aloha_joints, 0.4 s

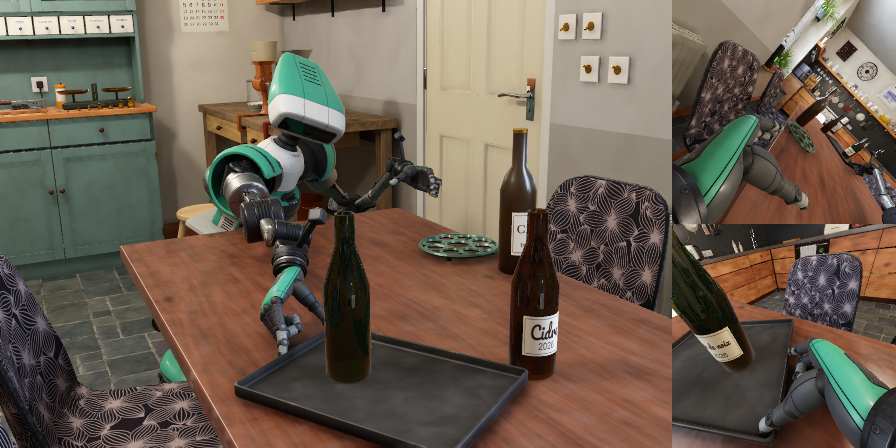R joints 101 51 20 26 -21 -49 78, 616 -870 768, 66 -27 -70, -38 -93 1, 74, tips 16 -13 123, 15 110 122, 6 43 74, -10 40 66, -21 39 59. L joints 42 40 -7 135 75 -45 69, 540 51 842, -3 -99 -13, -100 3 -3, 96, tips 15 12 123, 21 -106 124, 4 -106 125, -13 -107 122, -28 -104 102. Torso joints 10. Camera 1049 -1851 1238, -35 90 -25, 93 36 -3
[0.725, 0.703, -0.119, 2.350, 1.312, -0.777, 1.196, 1.00, 0.015, 0.012, 0.123, 0.021, -0.106, 0.124, 0.004, -0.106, 0.125, -0.013, -0.107, 0.122, -0.028, -0.104, 0.102, 1.764, 0.885, 0.343, 0.447, -0.361, -0.862, 1.360, 0.77, 0.016, -0.013, 0.123, 0.015, 0.110, 0.122, 0.006, 0.043, 0.074, -0.010, 0.040, 0.066, -0.021, 0.039, 0.059, 0.010]

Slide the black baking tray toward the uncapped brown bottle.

[0.729, 0.703, -0.121, 2.347, 1.311, -0.778, 1.197, 1.00, 0.015, 0.012, 0.123, 0.021, -0.106, 0.124, 0.004, -0.106, 0.125, -0.013, -0.107, 0.122, -0.028, -0.104, 0.102, 1.770, 0.884, 0.375, 0.422, -0.257, -0.808, 1.175, 0.62, -0.004, -0.015, 0.119, 0.023, 0.101, 0.126, 0.006, 0.043, 0.074, -0.010, 0.040, 0.066, -0.021, 0.039, 0.058, 0.010]
